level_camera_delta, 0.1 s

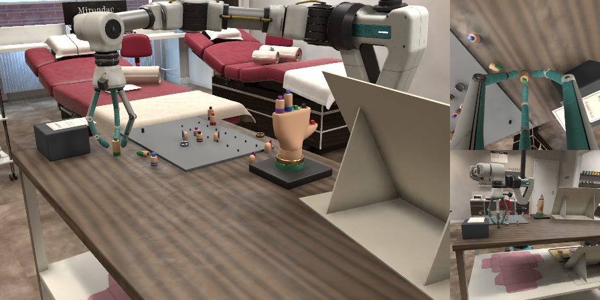R -294 389 1190, 0 100 0, -89 0 46, 34, tips 0 -23 200, 20 12 199, -20 12 199. Base. Camera 1285, -1 33 94, 100 2 0

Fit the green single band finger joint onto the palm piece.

R500500498500500500493t500502500i499499500m502499500 B500500500
